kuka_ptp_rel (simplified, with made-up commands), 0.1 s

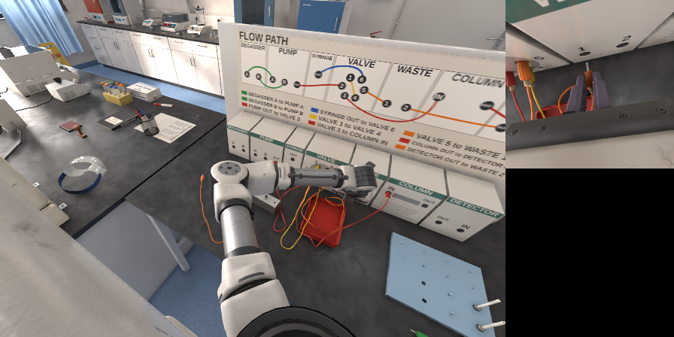R joints -50 83 98 106 -54 -69 -63, 831 -27 60, 50 0 -87, 0 -100 0, 11. Torso joints 685. Base. Head 30 44. Camera 241 41 661, 62 36 -69, 50 -87 0

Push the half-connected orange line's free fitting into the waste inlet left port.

PTP_REL {A1 0.20, A2 0.00, A3 -0.10, A4 -0.39, A5 -0.12, A6 0.05, A7 0.21}
GRIP(0.0)
